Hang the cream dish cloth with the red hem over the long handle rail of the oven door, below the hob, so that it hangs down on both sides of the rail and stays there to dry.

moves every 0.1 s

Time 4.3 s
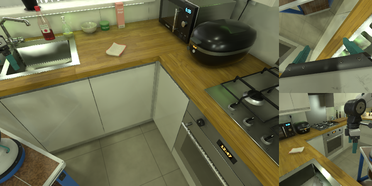C545 R353602392500600500409500541110

R500500500500500500491
R505501505500498500500
R514502512500494500483
R524504520500491500500
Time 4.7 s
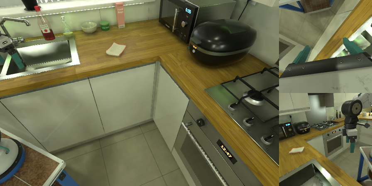C545 R358603396500600500406500535109

R532506527500488500474
R537507531500485500500
R538507532500485500492
R539507533500485499500
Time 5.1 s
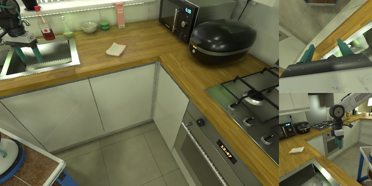C545 R374606410499600499401499514076

R539507533501484499491
R539507533501484499500
R539507533500485499492
R539507534500485500500
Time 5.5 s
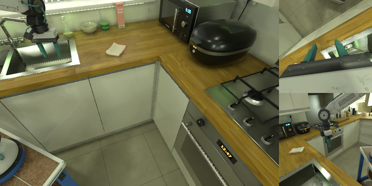C545 R392609424500600499401500490059

R539507534501485500491
R538507533501485499500
R538506533500485499500
R539507533500485499500
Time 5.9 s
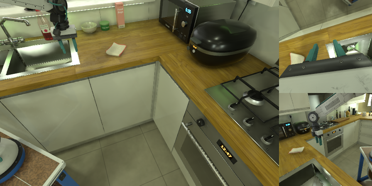C545 R409612439500600499406500467050

R539507533501485500500
R538507532501485500500
R538507532500484499500
R538507533500484499500
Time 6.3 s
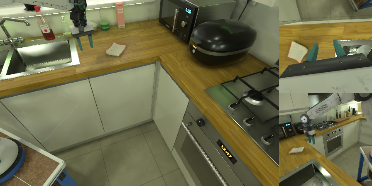C545 R426615454500600499417500445050

R539507533501485500500
R539507533501485500500
R539507533500485499500
R538507533500485499500
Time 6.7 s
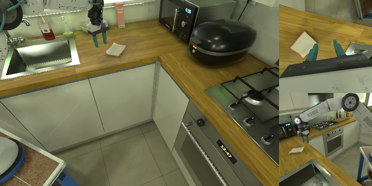C545 R444619468500600499432500427050

R538507533501485500500
R538509532501485500500
R537513532500484500500
R532521528500484499500
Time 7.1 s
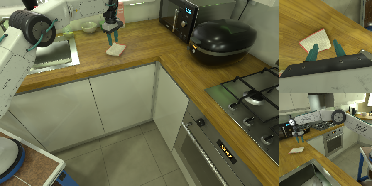C545 R461624482499600499452499412050

R526531521501484499500
R518531516501486500500
R512527511500489500500
R506517506500493500500
